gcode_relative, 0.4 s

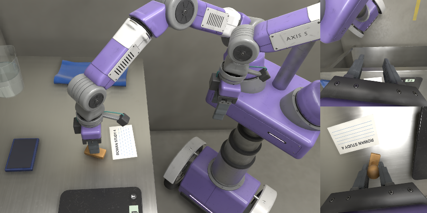R 563 -320 53, 0 1 -100, 68 74 0, 29. L 289 -90 180, 0 -1 -100, 84 55 0, 52. Camera 843 63 762, -56 -35 -75, -63 77 11

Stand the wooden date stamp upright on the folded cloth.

T1 G91 G1 X-33.8 Y-38.9 Z42.8 A0.0 B0.0 C0.0 S0.4
